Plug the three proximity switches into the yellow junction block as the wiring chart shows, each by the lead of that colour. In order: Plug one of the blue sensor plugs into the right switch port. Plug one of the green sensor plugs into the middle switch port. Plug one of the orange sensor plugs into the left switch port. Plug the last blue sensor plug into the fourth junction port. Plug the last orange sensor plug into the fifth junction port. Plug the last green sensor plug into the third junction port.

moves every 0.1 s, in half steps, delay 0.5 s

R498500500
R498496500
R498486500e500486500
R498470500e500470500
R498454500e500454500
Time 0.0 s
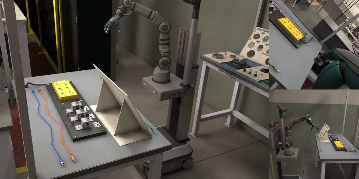C526 R468626744499600501411499454081t513490603i518589604m503589605e559618761

R498442500e496450499
R498436500e494450499
R498442500e496450499
R500448500e500450500
R498452500e502450500
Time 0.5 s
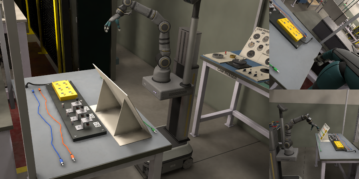C526 R468624744499600501411499454081t513490603i518589604m503589605e559616761

R500450500e502450500
R498452500e500450500
R498452500e500450500
R498450500e500450500
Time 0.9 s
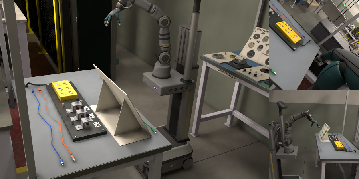C526 R468613744499600501411499454081t513490603i518589604m503589605e558607761

R498450500e500450500
R498454500e502450502
R498464500e509450502
R498478500e509464502
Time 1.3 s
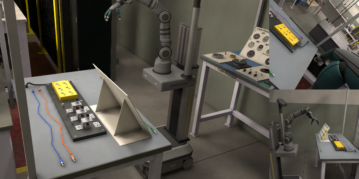C526 R468605744499600501411499454081t513490603i518589604m503589605e558598761

hold
hold
hold
hold
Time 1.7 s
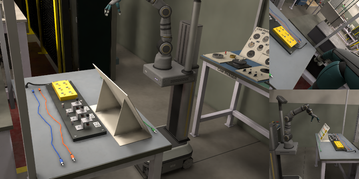C526 R468596744499600501411499454081t513490603i518589604m503589605e558589761

B500503500
B501507500
B502512500
B502516500
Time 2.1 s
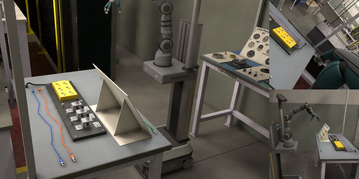C526 R468593744499600501411499454081t513490603i518589604m503589605e559584761

B502521500
B503526500
B504531499
B504535499
B504538500
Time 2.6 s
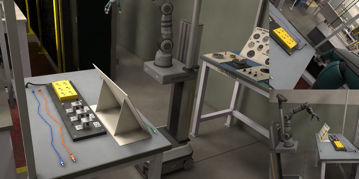C526 R469593742499600501411499454081t513490603i518589604m503589605e560584759

B505542500
B506547499
B506551499
B506554500
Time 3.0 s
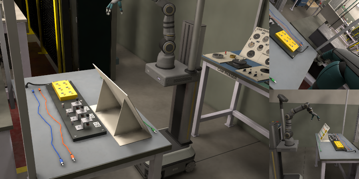C526 R472593733499600501411499454081t513490603i518589604m503589605e563584749

B507557500
B507561499
B507564499
B508566499
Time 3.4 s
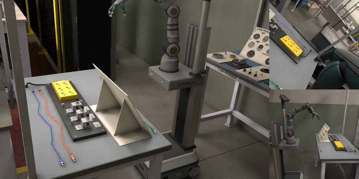C526 R478593717499600501411499455081t513490603i518589604m503589605e569584733

B508569499
B509571499
B509573499
B509575499
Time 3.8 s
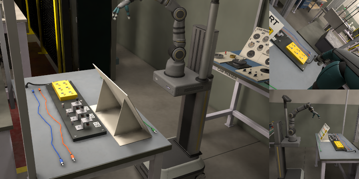C526 R485593695499600501411499455081t513490603i518589604m503589605e577584711

B509577499
B509578500
B509579500
B509579499
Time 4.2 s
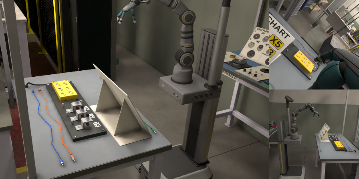C526 R494593668499600501411499455081t513490603i518589604m503589605e586584684

B510580499
B510580499
B509580499
B509579499
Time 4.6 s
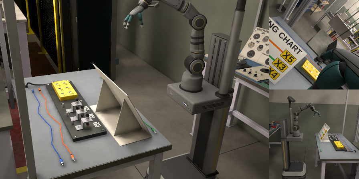C526 R505593639499600501411499455081t513490603i518589604m503589605e596584655

B509579499
B509578499
B509577499
B509575499
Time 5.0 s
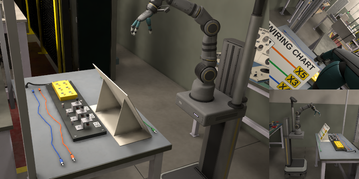C526 R515593608499600501411499455081t513490603i518589604m503589605e606584624

B509573499
B509571500
B508569500
B508567499
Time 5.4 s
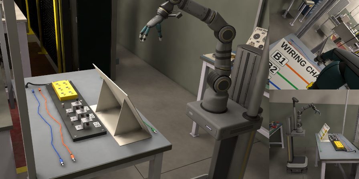C526 R525593577499600501410499456081t513490603i518589604m503589605e617584593

B507564499
B507561499
B507558500
B507554500
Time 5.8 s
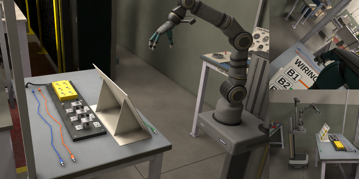C526 R535593549499600501410499456081t513490603i518589604m503589605e626584564

B506551499
B505547499
B505543499
B505539500
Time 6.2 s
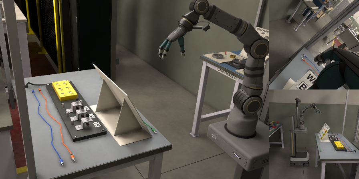C526 R544593524499600501410499456081t513490603i518589604m503589605e635584539

B504535500
B503530500
B503526500
B503521500
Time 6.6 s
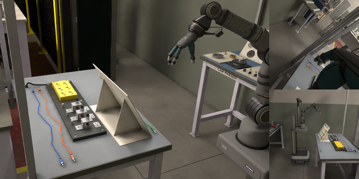C526 R550593504499600501410499456081t513490603i518589604m503589605e642584519

B502517500
B501512499
B501508499
hold
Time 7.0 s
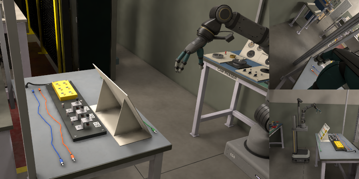C526 R555593489499600501410499456081t513490603i518589604m503589605e646584505

B502503497
B505505490
B510509482
B514513475
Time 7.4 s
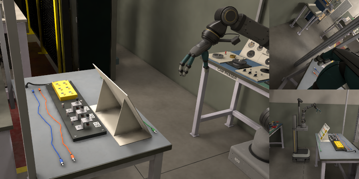C526 R557593483499600501410499456081t513490603i518589604m503589605e649584498

B518517468
B521520461
B525523454
B529526448
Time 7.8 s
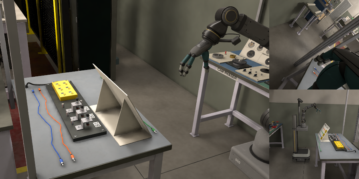C526 R557593483499600501410499457081t513490603i518589604m503589605e648584496

B533529442
B536532437
B538534432
B541536427
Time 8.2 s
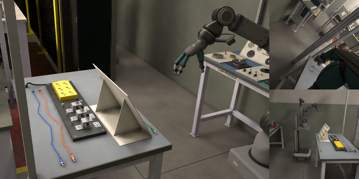C526 R552593483499600501406499465081t513490603i518589604m503589605e644584489

B544538422
B546540419
B548541416
B550542414
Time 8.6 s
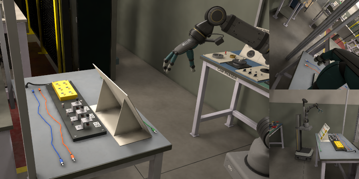C526 R543593486499600501402499481081t513490603i518589604m503589605e635584477

B551542412
B551543410
B551544409
B552544410
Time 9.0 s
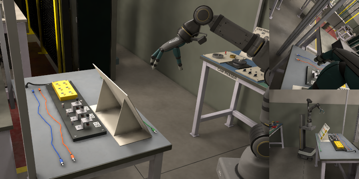C526 R532593492499600501400499502081t513490603i518589604m503589605e620584464

B552543411
B551543412
B549542413
B548541416
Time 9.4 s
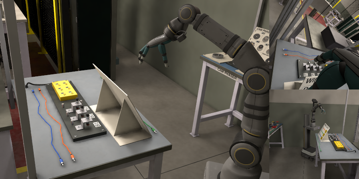C526 R521593502500600502404499527081t513490603i518589604m503589605e599584453

B546539419
B544538422
B541536426
B539534431
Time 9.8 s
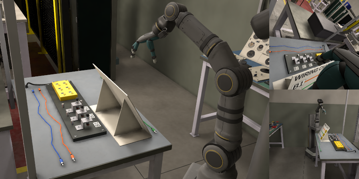C526 R513593515500600502414499550081t513490603i518589604m503589605e576584447

B536532436
B533529442
B529526448
B525523454
